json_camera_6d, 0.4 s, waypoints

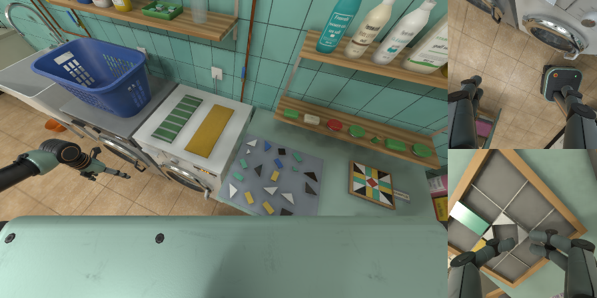R 753 399 652, 0 50 87, 82 -50 29, 20, tips 0 -19 130, 12 17 131, -12 17 131. L -511 124 671, 0 50 87, 100 0 0, 126, tips 0 75 145, 12 -74 147, -12 -74 147. Base. Camera 801, 0 -50 -87
{"right": {"position": [0.753, 0.399, 0.652], "rotation": [-0.575, -0.708, 0.410, 0.818, -0.497, 0.289], "gripper": 0.020, "thumb": [0.000, -0.019, 0.130], "index": [0.012, 0.017, 0.131], "middle": [-0.012, 0.017, 0.131]}, "left": {"position": [-0.511, 0.124, 0.671], "rotation": [0.002, -0.865, 0.501, 1.000, 0.001, -0.002], "gripper": 0.126, "thumb": [0.000, 0.075, 0.145], "index": [0.012, -0.074, 0.147], "middle": [-0.012, -0.074, 0.147]}, "base": [0.000, 0.000, 0.000]}

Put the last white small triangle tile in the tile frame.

{"right": {"position": [0.635, 0.320, 0.689], "rotation": [-0.402, -0.795, 0.455, 0.916, -0.348, 0.202], "gripper": 0.020, "thumb": [0.000, -0.020, 0.130], "index": [0.012, 0.017, 0.131], "middle": [-0.012, 0.018, 0.131]}, "left": {"position": [-0.511, 0.124, 0.672], "rotation": [0.002, -0.865, 0.502, 1.000, 0.001, -0.002], "gripper": 0.126, "thumb": [0.000, 0.075, 0.145], "index": [0.012, -0.074, 0.147], "middle": [-0.012, -0.074, 0.147]}, "base": [0.000, 0.000, 0.000]}
